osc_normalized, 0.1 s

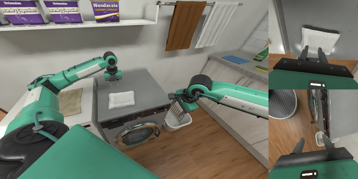R 515 -30 993, 12 14 -98, 70 69 18, 65. L 512 406 996, -1 0 -100, 62 -78 -1, 35. Head 28 42. Camera 129 41 1426, 65 35 -67, 47 -88 0

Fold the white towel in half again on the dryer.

done
